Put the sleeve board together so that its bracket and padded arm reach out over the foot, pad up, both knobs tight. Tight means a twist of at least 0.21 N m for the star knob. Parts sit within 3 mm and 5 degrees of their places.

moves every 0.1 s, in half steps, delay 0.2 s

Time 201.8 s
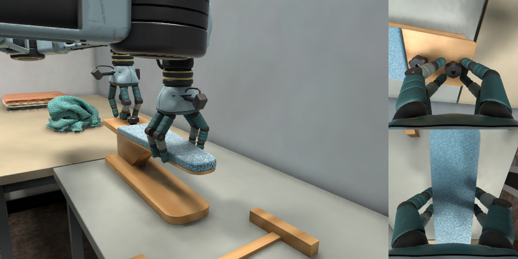C515 R493553403500600500416500446063t519462631i519540631m481543631r481458631e491492326 L452547470500600500435500576027t518521631i519479631m481479631r481521631e378500487

L496498496t500494500i500505500m500505500r500495500
hold
Lt500494500i500505500m500506500r500495500
Lt500494500i500505500m500506500r500495500
Lt500494500i500505500m500505500r500495500
Lt500494500i500505500m500506500r500495500
Lt500500499i500505500m500500499r500500499
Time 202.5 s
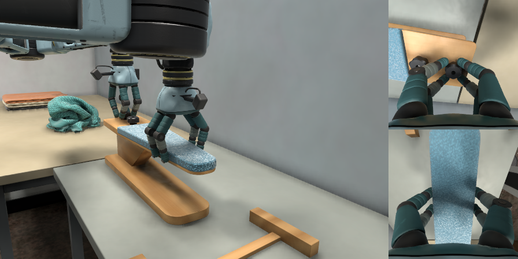C515 R493553403500600500416500446063t519462631i519540631m481543631r481458631e491492326 L452547470500600500435500576013t518514632i519485631m481485631r481515631e378500487

L498500496500510498500t500495498i500504498m500506498r500495498
L498502496500528500500t500489495i500513494m500516493r500486494
L498502498500566500500t500483492i500520489m500523488r500477489
L498500498500602500500t500483492i500521489m500525487r500475487
L498500498500626500500t500486493m500523488
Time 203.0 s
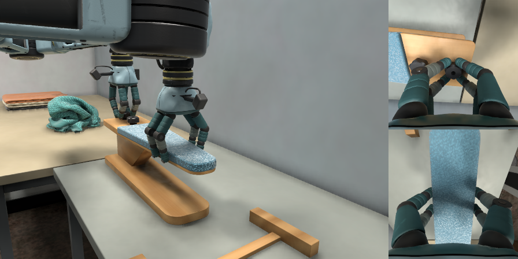C515 R493553403500600500416500446063t519462631i519540631m481543631r481458631e491492326 L452547470500600500442500582004t519510631i519490630m481488631r481514631e377499487

L498498496500636500500i500519490r500478489
L498500496500640500500
L498500496500640500500
L496498498502640498500
L496498498502640500500
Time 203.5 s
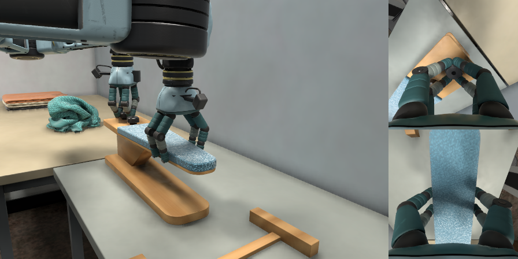C515 R493553403500600500416501446063t519462631i519540631m481543631r481458631e491492326 L452547470500600500530500595000t520506629i519492629m481491630r481511630e377499487

L498498498502642500500
L498498498500642500500
L498498498500640500500
L498498496500640500500
L498498496502640500500
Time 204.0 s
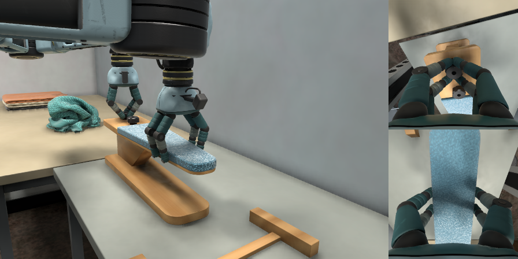C515 R493553403500600500416500446063t519462631i519540631m481543631r481458631e491492326 L451547470500600500597500524000t521505629i519492629m481491630r481511630e377499487

L498498496502640498500
L498498496500642498500
L498498496500642500500
L498498494500642500500
L498498494500640500500
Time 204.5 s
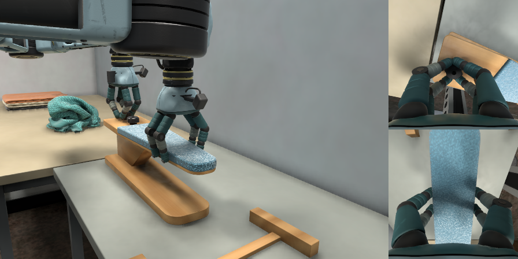C515 R493553403500600500416500446063t519462631i519540631m481543631r481458631e491492326 L452548470500600500571500430000t521505629i519492629m481491630r481511630e377498487

L498498494500640500500
L496498494500640500500
L496496496500640498500
L496496496500640498500
L496498496500642500500
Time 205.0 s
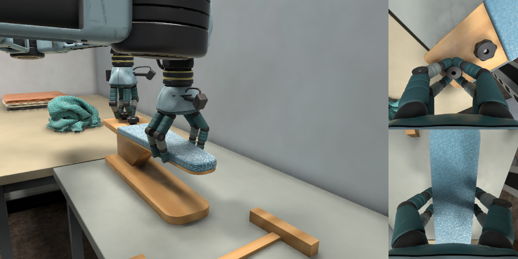C515 R493553403500600500416500446063t519462631i519540631m481543631r481458631e491492326 L452548470500600500477500403000t521505629i519491629m481491630r481511630e377499487

L496498496500642500500
L496498496500642500500
L496498496500632500500
L494498496500594500500
L494498496500552500500
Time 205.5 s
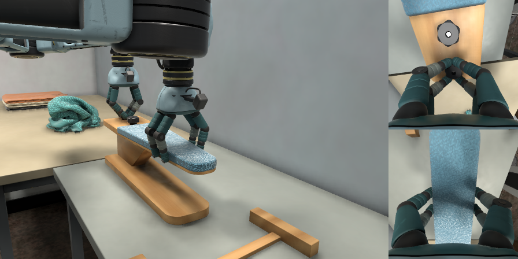C515 R493553403500600500416500446063t519462631i519540631m481543631r481458631e491492326 L452548470500600500405500469000t521505629i519491629m481491630r481511630e377498487

hold
hold
hold
hold
L496494498t499491495i500517491m500518490r500481490
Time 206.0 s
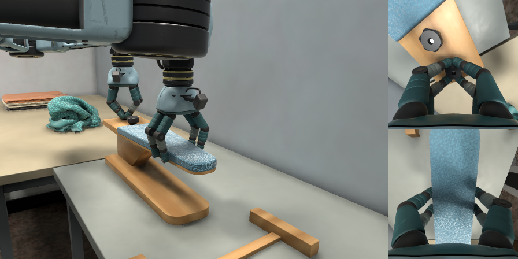C515 R493553403500600500416501446063t519462631i519540631m481543631r481458631e491492326 L452548470501600500400501501000t521505629i519491629m481491630r481511630e377498487

L496492498t499499499i500507497m500509496r500490496
L496490498t498508502i500497501m500497500r500501500
L496486498t498512502i500492501m500492501r500506501
L496484498t498517502i500487501m500487501r500511501
L496482498500496500500t498512501i500490501m500491501r500509501
L498486498500484500500t499508500i500488500m500490500r500510500
L500490498500464500500t500503500i500495500m500496500r500505500
L500494498500430500500t500501500i500498500r500502500
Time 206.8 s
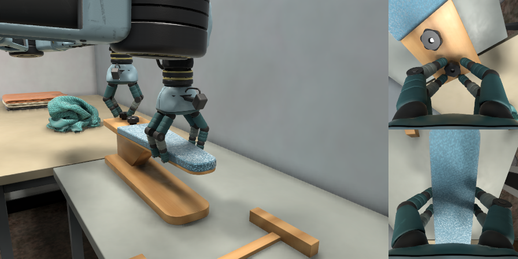C515 R493553403500600500416501446063t519462631i519540631m481543631r481458631e491492326 L451545470500600500400500501025t519522631i519480631m481480631r481520631e377498487

L498496498500398500500i500501500
L498498498500376500500m500501500
L498500498500366500500t500499500
L498500498500364500500
L498500498500364500500e502496500
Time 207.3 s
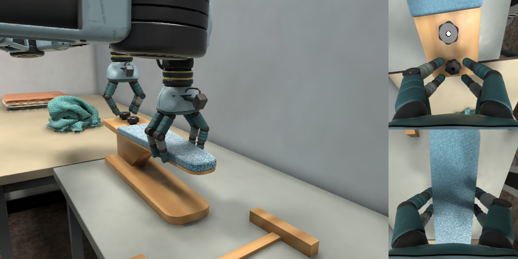C515 R493553403500600500416501446063t519462631i519540631m481543631r481458631e491492326 L452544470500600500413500450032t518524631i519476631m481476631r481524631e377498487

L498498498500364500500
L498498498500364500500
L498498498500364500500
L500500496500364500500
L500498496500364500500
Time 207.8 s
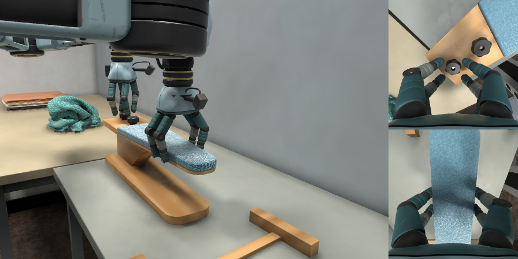C515 R493553403500600500416501446063t519462631i519540631m481543631r481458631e491492326 L452544470500600500494500400031t518523631i519476631m481476631r481524631e377497487

L500498496500364500500
L498498498500364500500
L498500498500364500500
L498500498500364500500
L498498498500364500500
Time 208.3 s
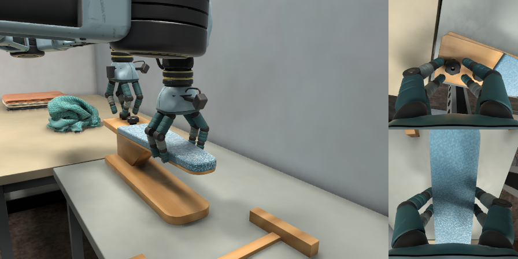C515 R493553403500600500416501446063t519462631i519540631m481543631r481458631e491492326 L452544470500600500581500441031t518523631i519476631m481476631r481524631e378498487

L498498498500364500500
L498498498500364500500
L498498498500364500500
L498498498500364500500
L498498496500364500500
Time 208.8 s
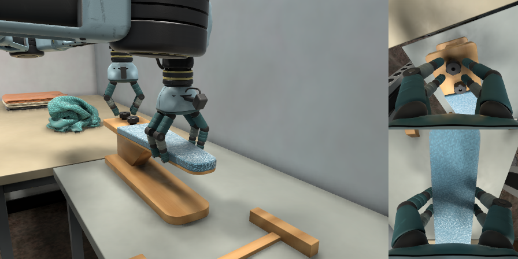C515 R493553403500600500416501446063t519462631i519540631m481543631r481458631e491492326 L452545470501600500594500535031t518523631i519476631m481476631r481524631e377498487

L498500496500364502500
L500500496500364502500
L500500498500364500500
L500498498500364500500
L498498498500370500500m500501500r500499500
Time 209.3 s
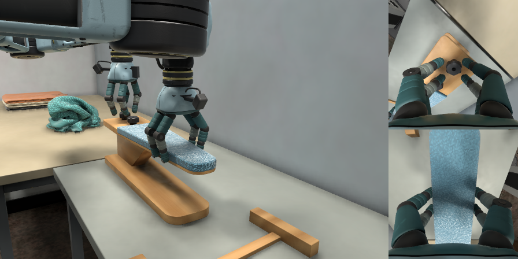C515 R493553403500600500416501446063t519462631i519540631m481543631r481458631e491492326 L452545469500600500522500598031t518523631i519476631m481476631r481524631e378499487

L498502498498394500500t500496499i500506499m500507498r500493498
L498506498500424500500t500498500i500503500m500502500r500498500
L498512498500456500500t500495499i500507498m500507498r500492498
L498514498t500500501i500500501m500499501r500501501
L496512498i500499501
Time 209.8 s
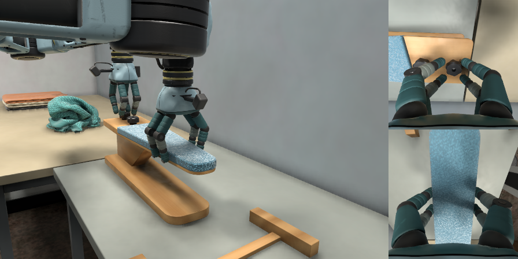C515 R493553403500600500416501446063t519462631i519540631m481543631r481458631e491492326 L452545470500600500441500581026t518521631i519479631m481480630r481520631e378499487

Lm500497501r500503501
hold
hold
hold
L500498500
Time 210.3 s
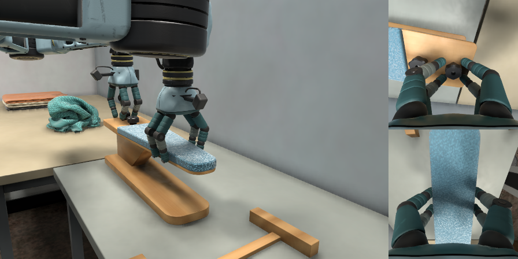C515 R493553403500600500416500446063t519462631i519540631m481543631r481458631e491492326 L452547469500600500434500575026t518521632i519479631m481479631r481521631e377499487

Lt500494500i500506500m500505500r500494500
hold
L500498498t500494500i500506500m500505500
Lt500494500i500506500m500505500r500494500
Lt500494500i500506500m500505500r500494500
Lt500499499i500506500m500505500r500494500
L498498498500502498500t500497499i500502499m500501500r500498499
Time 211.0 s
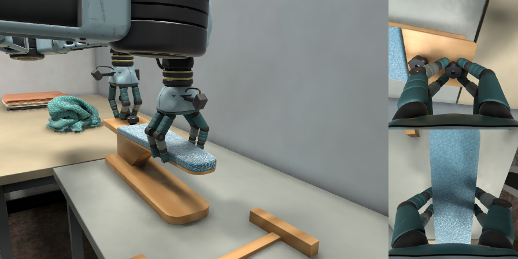C515 R493553403500600500416501446063t519462631i519540631m481543631r481458631e491492326 L452547470500600500434500575013t518515632i519485631m481484631r481515631e378500487

L498500498500512498500t500491496i500511495m500509496r500490495
L498500498500528500500t500486494i500518491m500516492r500483491
L498500498500560500500t500486494i500519491m500517492r500482491
L500498498500592500500t500488495r500483492
L498498498500614500500i500519491m500515493r500483492
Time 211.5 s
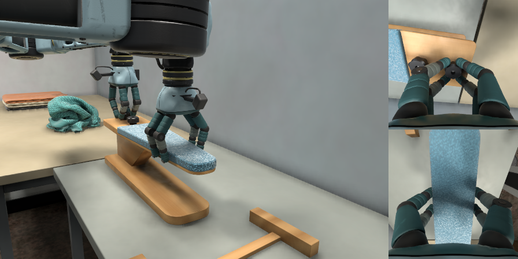C515 R493553403500600500416501446063t519462631i519540631m481543631r481458631e491492326 L452547470500600500439500579008t519511631i519488631m481488631r481512631e377499487

L498498498502624500500t499488495i500521489m500517492r500482491
L498498498502628500500t499487494i500524488m500519491r500480490
L498498498502628498500t499486494i500525487m500520490r500479490
L498496498500628500500
L498496498500628500500i500524487r500480489
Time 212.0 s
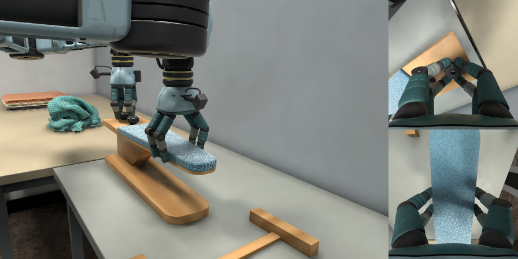C515 R493553403500600500416500446063t519462631i519540631m481543631r481458631e491492326 L452548470500600500512500599004t520509630i519489631m481490630r481509630e377499487

L498498498500628500500
L498498498500628498500
L498496498500628498500
L498496498502628498500
L498496498502628500500
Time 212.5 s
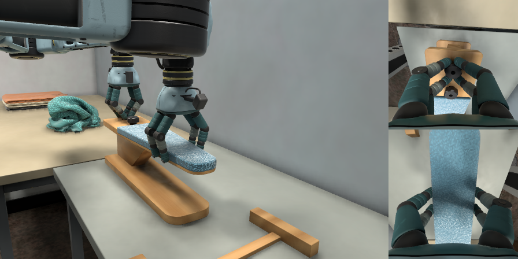C515 R493553403500600500416501446063t519462631i519540631m481543631r481458631e491492326 L452548470500600500587500550003t520509630i519489631m481491630r481509630e377499487

L498496498502628500500
L498496498500628500500
L498496500500628500500
L498496500500628500500
L498496500500628500500
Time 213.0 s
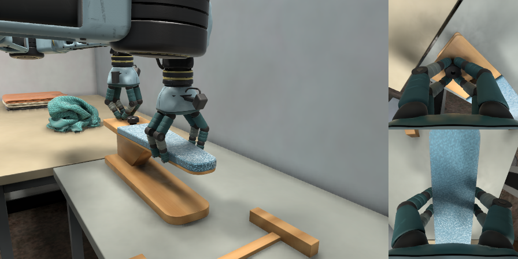C515 R493553403500600500416500446063t519462631i519540631m481543631r481458631e491492326 L452548470500600500592500460003t520508630i519489631m481491630r481509630e377499487

L500496498500628498500
L500496498500622498500t498487494i501524487m501519490r501480489
L500496498500586498500i501524487m501519490r501480489
L500496498500548500500i501524487m501519490r501480489
Li501524487m501519490r501480489
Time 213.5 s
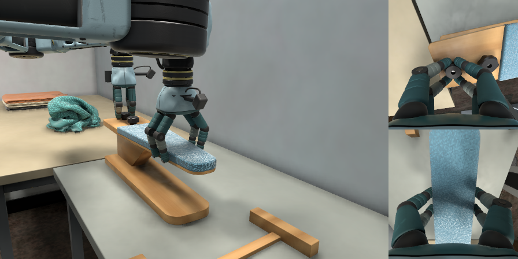C515 R493553403500600500416501446063t519462631i519540631m481543631r481458631e491492326 L452548470500600500523500403003t520508630i519489631m481491630r481509630e377498487

Li502524487m502519490r502480489
Li502524487m502519490r502480489
Li502524487m502519490r502480489
L500496498500508500500t498481489i502532478m502528482r502471481
L500498498500526500500t498479488i502535476m502530480r502469479
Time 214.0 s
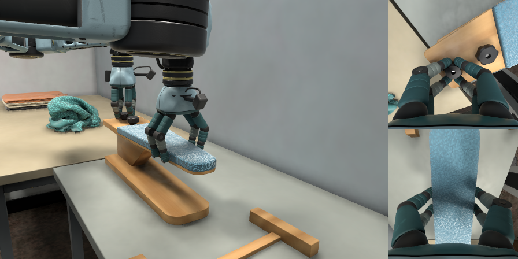C515 R493553403500600500416501446063t519462631i519540631m481543631r481458631e491492326 L452548470500600500502500400003t520509630i519489631m481491630r481509630e377498487

L500498498500544500500i502535476m502530480r502469479
L500496498500554498500t499479487i500533477m500530479r500468478
L500496496500558498500i500532478
L500496496500560498500t498484490r500468478
L500496496500550498500m500529480
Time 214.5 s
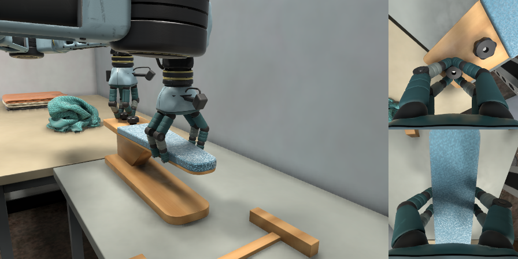C515 R493553403500600500416500446063t519462631i519540631m481543631r481458631e491492326 L452548470500600500477500403000t521503627i519492630m481492629r481509630e377498487

L500496494500532500500t498491494
hold
hold
L498496494
hold
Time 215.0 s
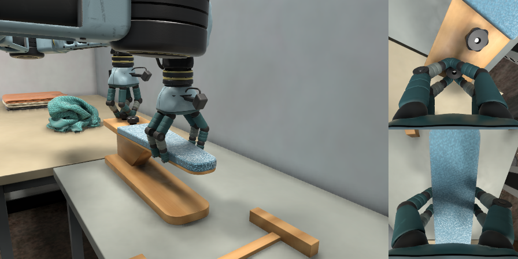C515 R493553403500600500416500446063t519462631i519540631m481543631r481458631e491492326 L452548470500600500452500412000t521498625i519492630m481493629r481509630e378498487

L498496494500502498500
L498496494500518498500
L498496494500536498500
L498496494500552500500
L498496494502558500500
L498496494502560500500
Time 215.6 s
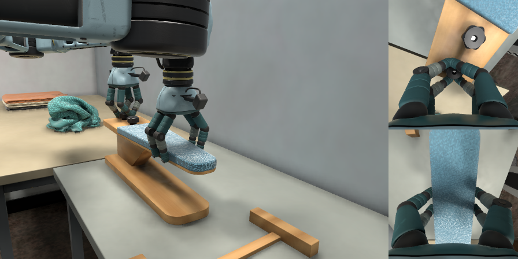C515 R493553403500600500416500446063t519462631i519540631m481543631r481458631e491492326 L452548470500600500441500419000t521498625i519492630m481493629r481509630e377498487

L498496494500556500500
L496496494500540500500
hold
hold
hold
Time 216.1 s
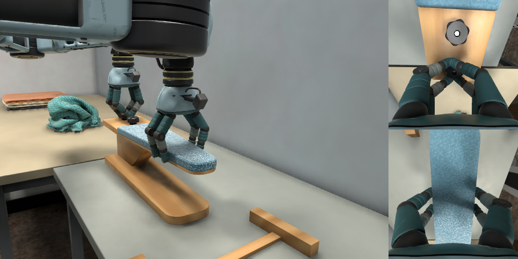C515 R493553403500600500416500446063t519462631i519540631m481543631r481458631e491492326 L452548470500600500416500446000t521498625i519492630m481494629r481509630e378498487

hold
L496496496500514500500
L496496496500530500500
L496496496500540498500
L496496496500542498500
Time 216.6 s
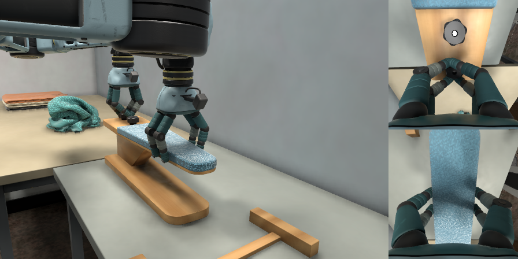C515 R493553403500600500416501446063t519462631i519540631m481543631r481458631e491492326 L452548470500600500413500451000t521498625i519492630m481494629r481509630e377498487

L496496496500530500500
hold
hold
hold
hold
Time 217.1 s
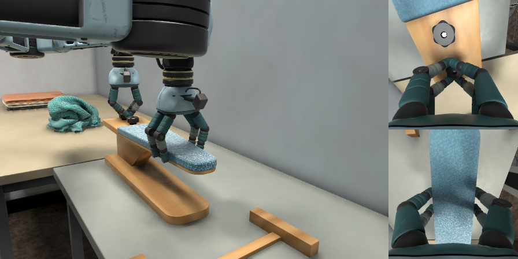C515 R493553403500600500416500446063t519462631i519540631m481543631r481458631e491492326 L452548470500600500404500471000t521498625i519492630m481494629r481509630e377498487

L496496496500518498500
L496496496500536498500
L496496496500548500500
L496496496502550500500
L496496496502536500500
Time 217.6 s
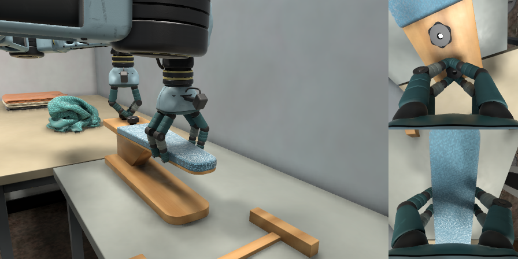C515 R493553403500600500416500446063t519462631i519540631m481543631r481458631e491492326 L452548470500600500401500483000t521498625i519492630m481494629r481509630e377498487

hold
L494496498500508500500
hold
hold
hold
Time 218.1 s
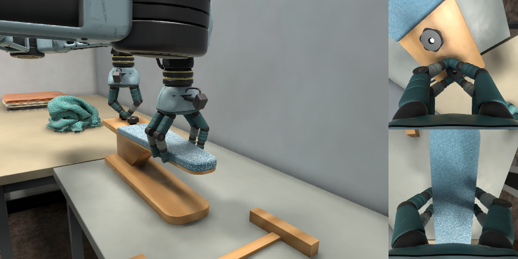C515 R493553403500600500416500446063t519462631i519540631m481543631r481458631e491492326 L452548470500600500400500502000t521498624i519492630m481494629r481509630e378498487

L496492498t497495498i500525485m500520488r500474485
L496488496t498498499i500522488m500517490r500478487
L496482496t498501501i500517491m500512493r500482491
L494476498t498510504i500504498m500500499r500495497
L496474498t498516506i500495501m500492502r500503500
L496476498500498498500t498518506i500493501m500490502r500505500
L496484498500484498500t498526504i500483500m500481502r500512499
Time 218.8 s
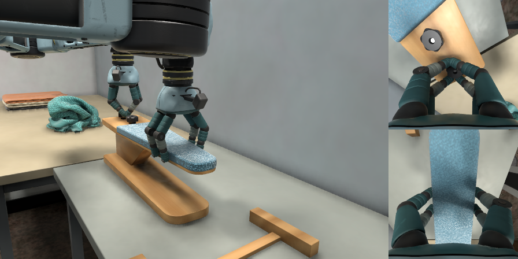C515 R493553403500600501416500445063t518462631i519540631m481543631r481458631e491492326 L452546470500600500400500503000t521500626i519491631m481493629r481513631e378498487

L498492498500464500500t498523501i500487500m500486501r500512499
L498498498500432500500t499510500i500492500m500492500r500507500
L500498496500402500500t500499500m500498500
L498500496500380500500t500495500
L498498496500372500500t500496500r500499500
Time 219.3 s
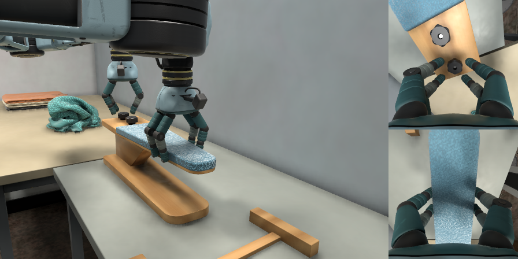C515 R492553403500600501416500445063t518462631i519540631m481543631r481458631e491492326 L452544470501600500403500478036t518529631i519476631m481476631r481525631e377497487

L498498498500370500500
L500498498500368500500
L500498496500368500500
L500498496500368500500
L498498498500368500500e500496502
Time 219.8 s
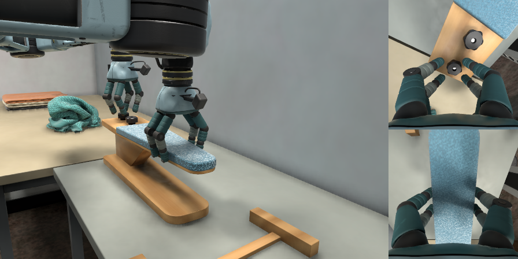C515 R492553403500600501416501445063t518462631i519540631m481543631r481458631e491492326 L452544470500600500460500408032t518524631i519476631m481476631r481524631e378498487

L498498498500368500500
L498498498500368500500
L498498496500370500500
L498498496500370500500
L498498496500368500500
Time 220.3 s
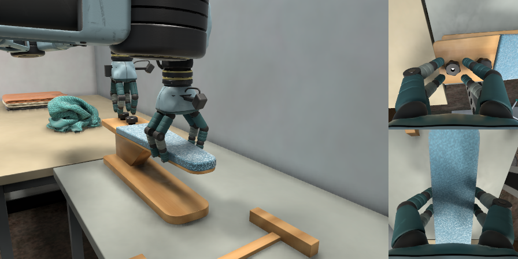C515 R492553403500600501416500445063t518462631i519540631m481543631r481458631e491493326 L452544470500600500552500415031t518524631i519476631m481476631r481524631e378498487

L498498498500368500500
L500498498500372500500t500499500i500501500m500501500
L500502498500396500500t500495499i500507499m500507499r500494499
L500506496500424500500t500498500i500502500m500502500r500497500
L500514496500458500500t500495499i500508498m500508498r500493499
